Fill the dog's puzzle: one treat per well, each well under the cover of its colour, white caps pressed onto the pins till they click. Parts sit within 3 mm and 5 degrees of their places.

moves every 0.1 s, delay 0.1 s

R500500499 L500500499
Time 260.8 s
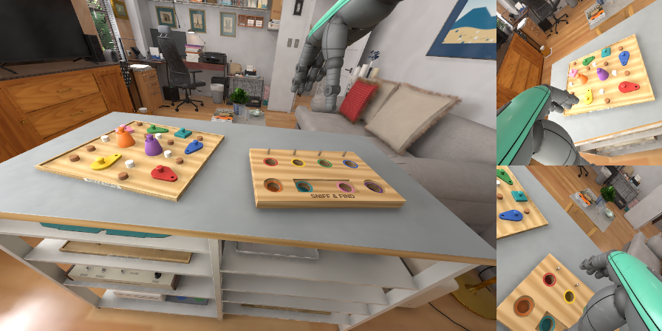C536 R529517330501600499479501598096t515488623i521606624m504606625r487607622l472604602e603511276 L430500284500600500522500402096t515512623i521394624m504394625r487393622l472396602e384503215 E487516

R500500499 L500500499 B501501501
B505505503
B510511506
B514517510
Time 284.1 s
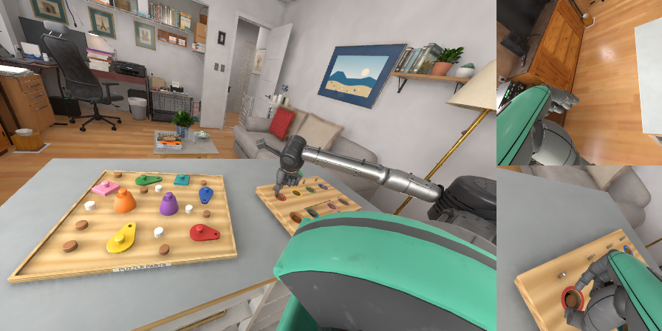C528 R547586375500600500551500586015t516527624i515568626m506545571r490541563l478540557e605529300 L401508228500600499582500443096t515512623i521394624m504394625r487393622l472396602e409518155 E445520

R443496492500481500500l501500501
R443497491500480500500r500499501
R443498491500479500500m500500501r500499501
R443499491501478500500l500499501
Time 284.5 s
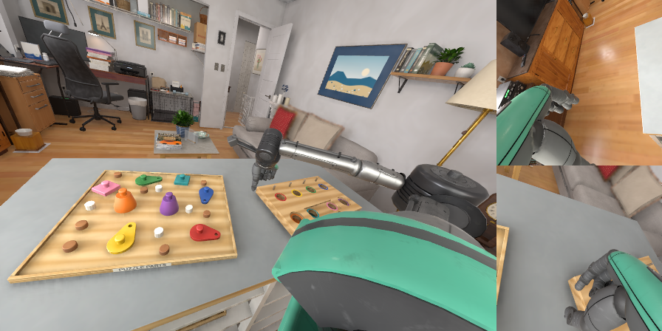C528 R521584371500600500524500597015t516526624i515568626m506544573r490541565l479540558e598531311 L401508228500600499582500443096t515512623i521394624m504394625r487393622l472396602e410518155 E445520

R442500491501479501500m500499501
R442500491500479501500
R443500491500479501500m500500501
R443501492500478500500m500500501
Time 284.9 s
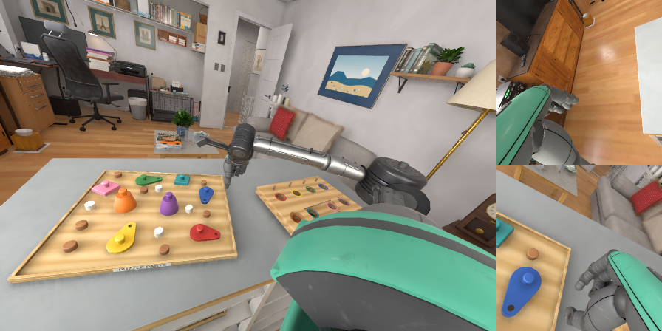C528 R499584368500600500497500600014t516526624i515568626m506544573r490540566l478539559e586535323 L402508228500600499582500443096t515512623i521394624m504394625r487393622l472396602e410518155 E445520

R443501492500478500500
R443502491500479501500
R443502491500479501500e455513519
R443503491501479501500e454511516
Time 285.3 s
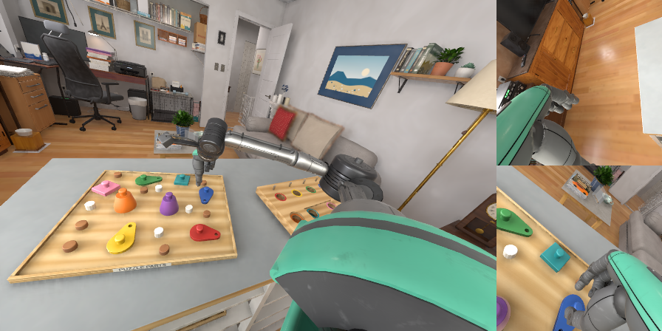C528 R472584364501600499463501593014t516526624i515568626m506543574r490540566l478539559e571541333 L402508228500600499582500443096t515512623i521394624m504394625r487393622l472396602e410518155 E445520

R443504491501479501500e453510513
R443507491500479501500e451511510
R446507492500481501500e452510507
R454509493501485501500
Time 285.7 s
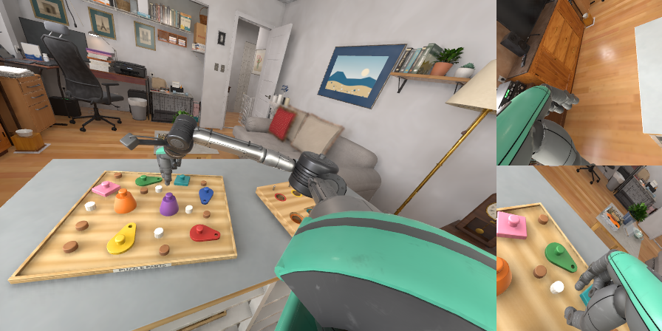C528 R447587360501600499436501577014t516526624i515568626m506543574r490540566l478539559e553545338 L401508228500600499582500443096t515512623i521394624m504394625r487393622l472396602e410518155 E445520

R466511495501489501500
R479511497501494501500
R491509499
R498505499
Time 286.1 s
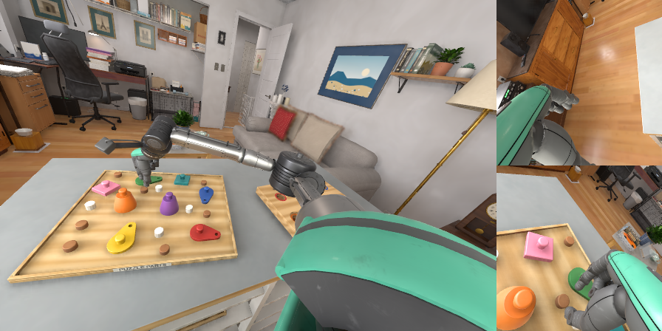C528 R435590358501600500427500568014t516526624i515568626m506543574r490540566l478539559e540548339 L402508228500600499582500443096t515512623i521394624m504394625r487393622l472396602e410518155 E445520

hold
hold
R502500500500500500500
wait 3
R501509500
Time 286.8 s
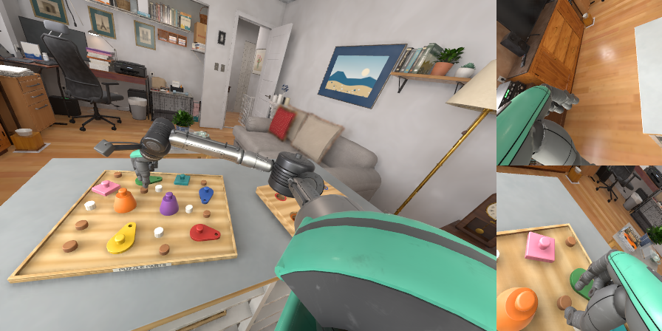C528 R434591358500600500426500568014t516526624i515568626m506543574r490540566l478539559e540548339 L402508228500600499582500443096t515512623i521394624m504394625r487393622l472396602e410518155 E445520

R501518500
R501520500
R501514499
R501507499
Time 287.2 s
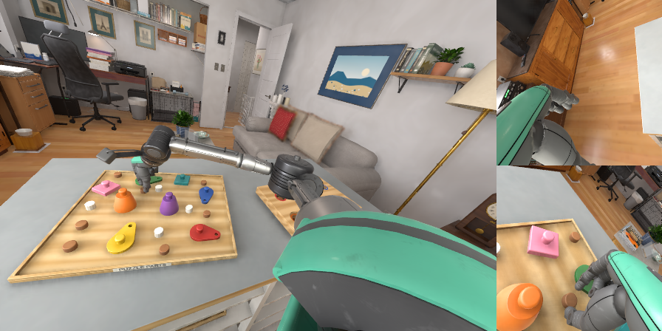C528 R434597359500600500426500568014t516526624i515568626m506543574r490540566l478539559e540550339 L402508228500600499582499443096t515512623i521394624m504394625r487393622l472396602e410518155 E445520

hold
hold
hold
Rt499504500i500494500
hold
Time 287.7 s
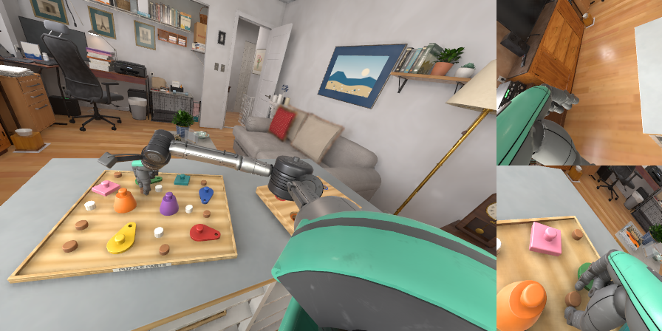C528 R434599359500600500426500568014t516527624i515568626m506543574r490540566l478539559e540551339 L402508228500600499582500443096t515512623i521394624m504394625r487393622l472396602e410518155 E445520

R501500499i500494500
Ri500496500
Rt501503499i501495498m500500499
Rt501508498i501491497m500500497r500500497l501501498
R501495499
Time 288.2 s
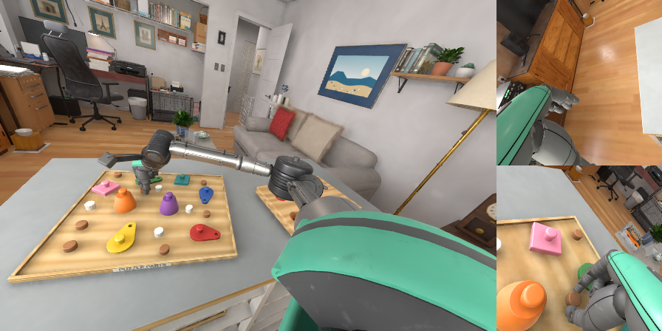C528 R434598359500600500426500568009t515529624i515563626m506543574r490540566l478539559e540551339 L402508228500600499582500443096t515512623i521394624m504394625r487393622l472396602e410518155 E445520

R501487499t501509498m500500497r500500497l501501497
R511480499500498500500i501493498m500500497r500500497
R528479498500495500500m500500497l500500498
R543483497500492500500m500500497r500500497l500500498
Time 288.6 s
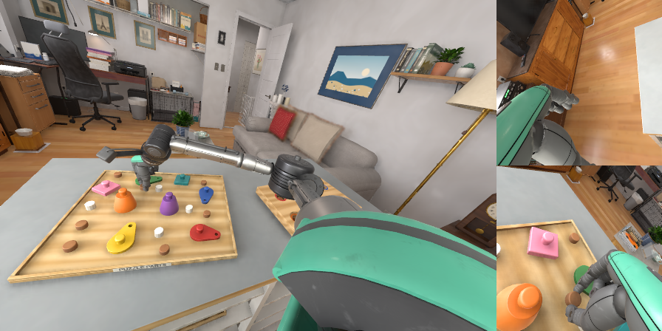C528 R435594358500600500426500567008t515529624i515561625m506544571r490540562l479540556e541549339 L402508228500600499582499443096t515512623i521394624m504394625r487393622l472396602e410518155 E445520

R553488496499488500500
R557493496499485500500m500500497r500501497l500501498
R559495496500484500500
R559496496500483500500m500500497r500501497l500501498
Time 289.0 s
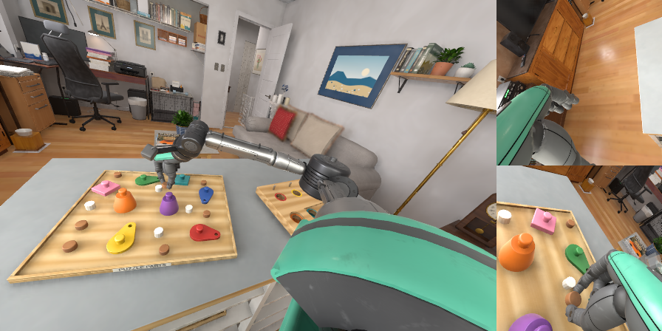C528 R455588357500600500416500554008t515530624i515561625m506544567r490540559l478540554e563544336 L402508228500600499582499443096t515512623i521394624m504394625r487393622l472396602e409518155 E445520

R559497497499483500500
R559498497499483500500m500501497r500501498l500501498
R559499496500483499500e537487471
R559499496500483499500
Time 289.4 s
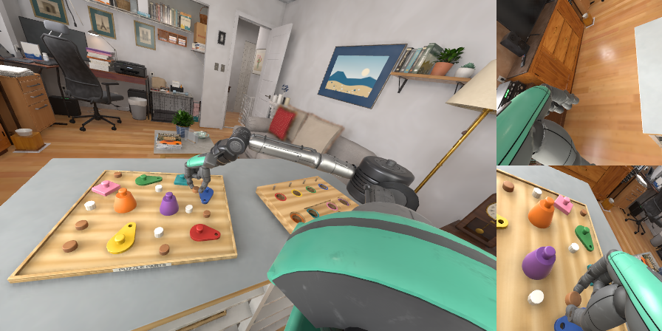C528 R476587356499600500407499536008t515530624i515561625m506544565r490541557l478541552e585535324 L402508228500600499582499443096t515512623i521394624m504394625r487393622l472396602e410518155 E445520

R559499496499482500500
R560500497499482500500
R560501497499483499500
R560502497499483499500
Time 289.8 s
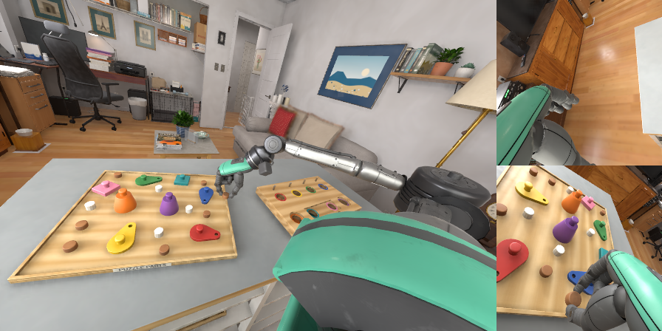C528 R502586355499600501400499509009t515530624i515561625m507545563r490542556l478542551e600531309 L401508228500600499582499443096t515512623i521394624m504394625r487393622l472396602e409518155 E445520

R559502496499483499500e512507481
R559502496499483500500
R560502496499483500500
R560503497499483499500
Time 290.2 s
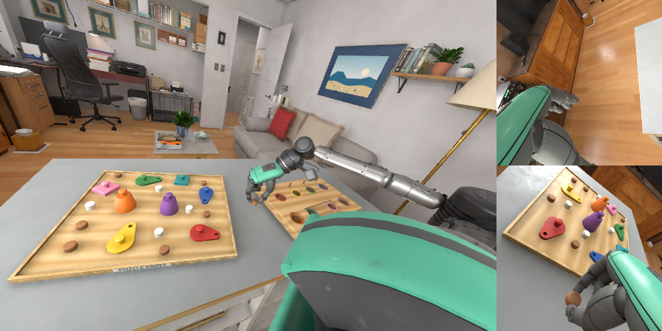C528 R526586354499600501401499485009t515530624i515561625m507545563r490542556l478542551e607533296 L401508228500600499582499443096t515512623i521394624m504394625r487393622l472396602e409518155 E445520

R559504497500483499500
R556506496500484499500
R550507497499487499500
R539507497499491499500
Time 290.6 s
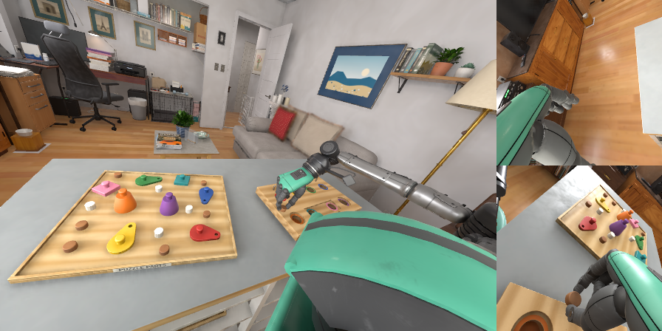C528 R550588352499600501408499462009t515530624i515561625m507545563r490542556l478542551e610534289 L401508228500600499582499443096t515512623i521394624m504394625r487393622l472396602e409518155 E445520

R527508498499495499500
R516507499
R507504499500499499500
hold
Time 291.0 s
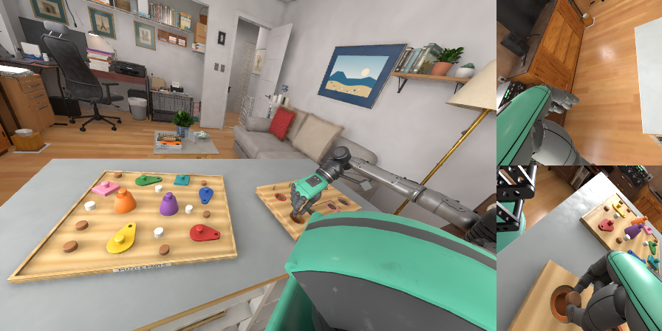C528 R562590352499600500411499454009t515530624i515561625m507545563r490542556l478542551e610534287 L401508228500600499582500443096t515512623i521394624m504394625r487393622l472396602e409518155 E445520

hold
hold
R501505500
R501509501
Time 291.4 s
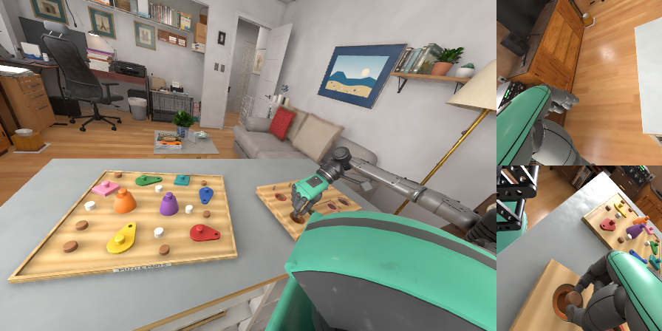C528 R562590352500600500411500454009t515530624i515561625m507545563r490542556l478542551e610534287 L401508228500600499582500443096t515512623i521394624m504394625r487393622l472396602e409518155 E445520

R501509500
R501507499
hold
hold
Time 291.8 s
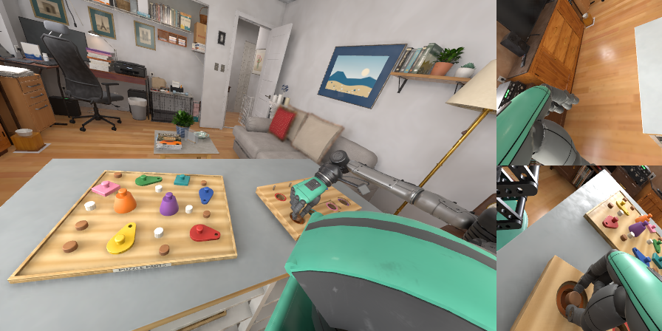C528 R562594352500600500411500454009t515530624i515561625m507545563r490542556l478542551e610535288 L401508228500600499582500443096t515512623i521394624m504394625r487393622l472396602e409518155 E445520

hold
Rt500504499i500497499
Rt500499500i500499500
Ri500501500
Rt500498500i500501500
Rt500498500i500502500
Rt500497500i500503500
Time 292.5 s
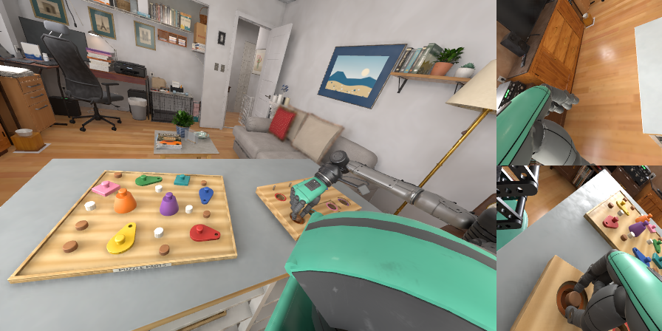C528 R562594352500600500411500454012t515527624i515563625m507545563r490542556l478542551e610535288 L401508228500600499582500443096t515512623i521394624m504394625r487393622l472396602e409518155 E445520

Rt500498500i500503500m500500501
Rt500499500i500503500m500500502r500498503l500500503
Rm500499505r500497503
Rm500499505r500498503
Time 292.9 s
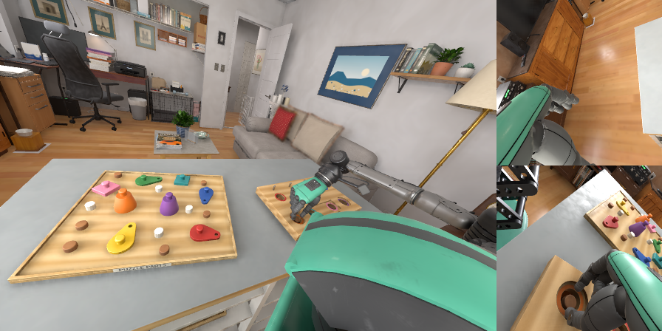C528 R562594352500600500411500454015t515526624i515566625m507545564r490541556l478542551e610535288 L401508228500600499582500443096t515512623i521394624m504394625r487393622l472396602e409518155 E445520

R501496500m500499503r500500502l500499501
R500487500m500500502
R490482498500501500500m500500502r500500502l500500501
R473483495500503500500r500500502l501498503
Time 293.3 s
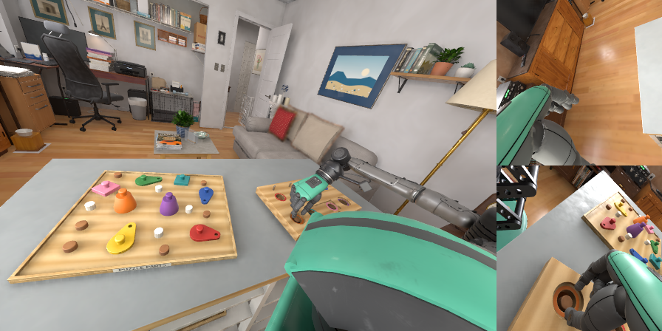C528 R562590352500600500411500454015t515526624i515568625m507544568r490540560l478541554e610534288 L401508228500600499582500443096t515512623i521394624m504394625r487393622l472396602e409518155 E445520

R459488495500506500500m500500502r500500502l501498503
R452493494500509500500m500500502r500500502l501498503
R449496494500511501500m500500502r500500502l501499503
R449498493500512501500m500500502r500500502l500500502
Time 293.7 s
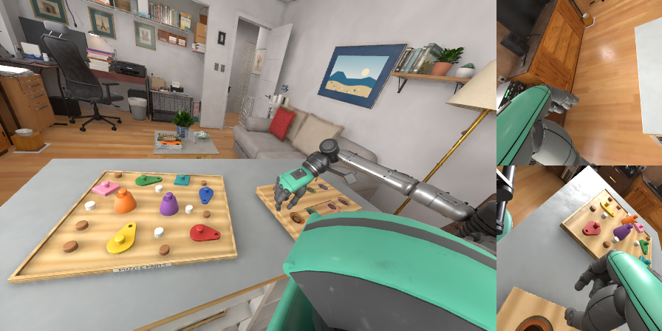C528 R545586350501600500407501463015t515525624i515568625m507543571r490540563l479539558e610533289 L401508228500600499582499443096t515512623i521394624m504394625r487393622l472396602e410518155 E445520

R449499493500512501500m500500502r500500502
R449500494500512501500m500500502e489500525
R448501494500512501500m500500502r500501502e487501529
R448502494500512501500
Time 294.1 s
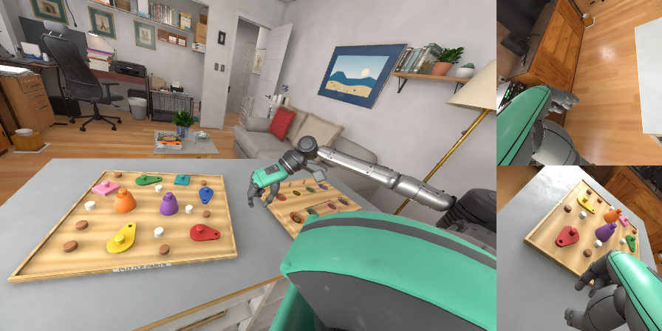C528 R526585348501600500403501477015t515525624i515568625m507543573r490540565l478539559e607532295 L401508228500600499582500443096t515512623i521394624m504394625r487393622l472396602e409518155 E445520

R448502494501512501500
R448504493501513501500
R451506493501512501500
R455509494500509501500
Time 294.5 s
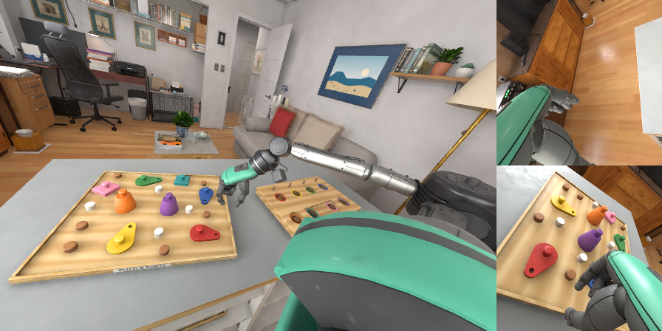C528 R503586345501600500400501494015t515525624i515568625m507543574r490540566l478539559e601531306 L401508228500600499582500443096t515512623i521394624m504394625r487393622l472396602e409518155 E445520

R465511496500506501500
R478512498
R490509499501502501500
R497505499
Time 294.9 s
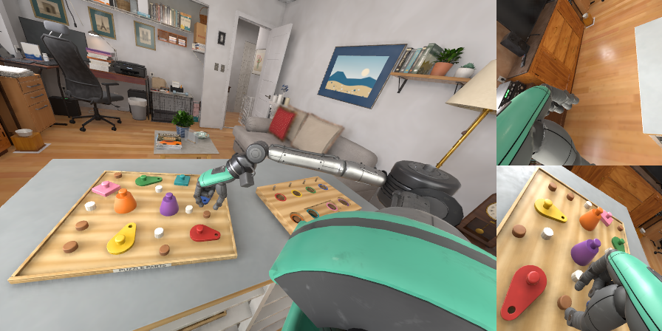C528 R488591343501600499400501504015t515525624i515568625m507543574r490541566l478539559e593532316 L401508228500600499582499443096t515512623i521394624m504394625r487393622l472396602e410518154 E445520

hold
hold
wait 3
R502500500
hold
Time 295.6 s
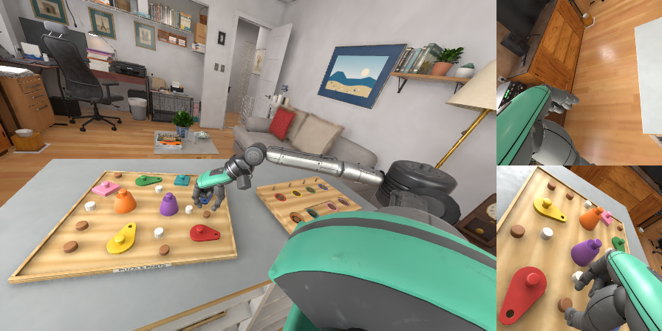C528 R487592343500600500400500505015t515525624i515568625m507543574r490541566l478539559e593533317 L401508228500600499582500443096t515512623i521394624m504394625r487393622l472396602e409518155 E445520

hold
hold
R502509501
R502518501
R502520501
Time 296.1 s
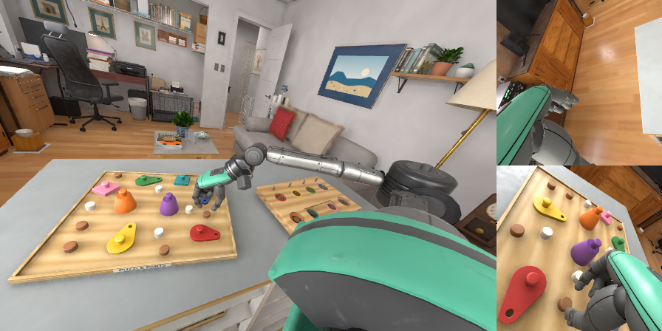C528 R487593344500600500400500505015t515525624i515568625m507543574r490541566l478539559e593533317 L401508228500600499582500443096t515512623i521394624m504394625r487393622l472396602e409518155 E445520

R502515500
R501508499
hold
R501500499
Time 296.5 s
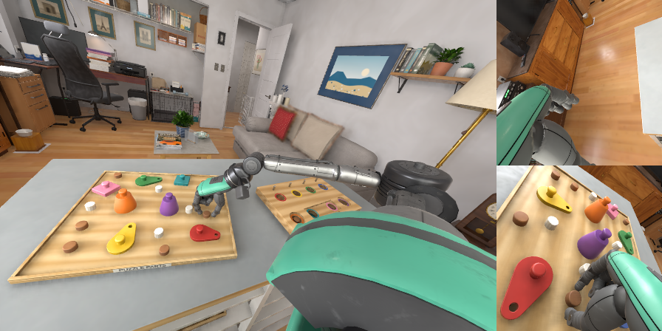C528 R488599344500600500400500505015t515525624i515567625m507543574r490541566l478539559e592533318 L401508228500600499582499443096t515512623i521394624m504394625r487393622l472396602e409518154 E445520

hold
Rt500503500i499497500
Rt500505500i500495500
Ri500495500
Rt500504500i501494500
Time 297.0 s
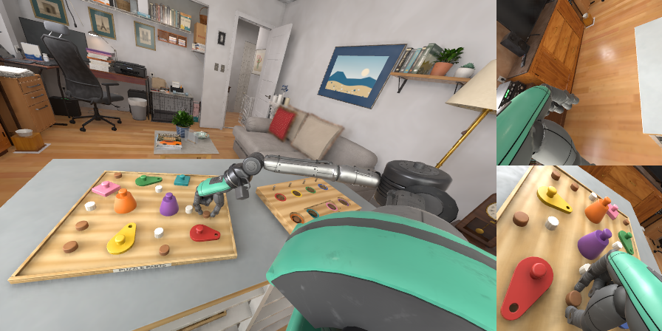C528 R488599344500600500400500505010t515529624i515564626m507543574r490541566l478539559e592533318 L401508228500600499582500443096t515512623i521394624m504394625r487393622l472396602e409518155 E445520

Rt500501500i500498500
Rt501505499i501494498m500500499r500500498l501500499
R501499500t501508498i501491497m500500497r500500497l501500497
R501491500i501492497
R503482501t500510498i501491498m500500497r500500497l501500497
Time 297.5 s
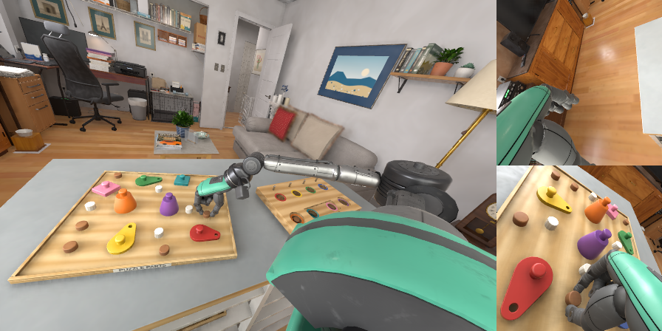C528 R488598344500600500400500505008t515530624i515562625m507543572r490540564l479539557e592533318 L401508228500600499582499443096t515512623i521394624m504394625r487393622l472396602e409518155 E445520

R513477510500502500500i501492498m500500497r500500497
R525477521500505500500m500500497l500500498e508501492
R536481528500508500500t501509497m500500497r500500497l500500498
R542486531500509500500
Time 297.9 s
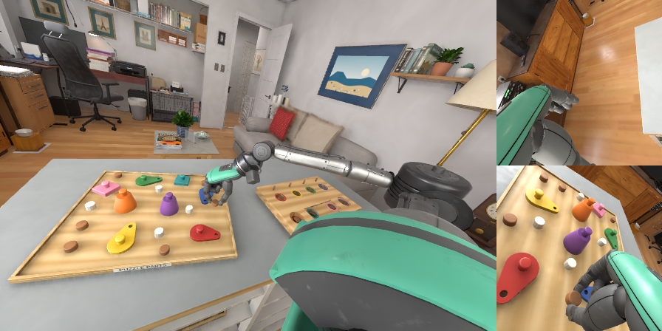C528 R494589350500600500400500509008t515530625i515562626m507544569r491540561l479539555e595531314 L401508228500600499582499443096t515512623i521394624m504394625r487393622l472396602e410518155 E445520

R546490531500511500500i501491497m500500497r500500497l500501498
R549493528500512500500
R550494526500512500500m500500497r499501498l500501498
R551495525500512500500
